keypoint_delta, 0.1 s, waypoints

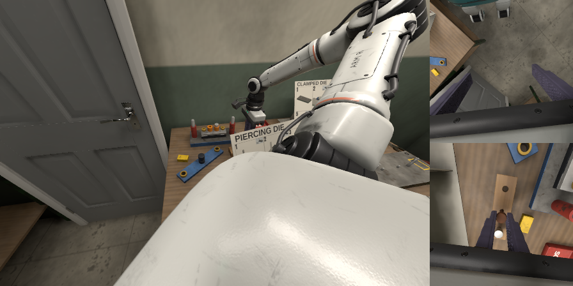R 157 434 533, 0 100 0, -21 0 98, 21. L -295 25 -11, 0 100 0, -47 0 -88, 128. Base. Head -62 40. Camera 515, 0 65 76, 100 0 0

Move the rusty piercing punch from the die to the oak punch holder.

R500507499495501521504501481 L500500499 B499500500 E501500
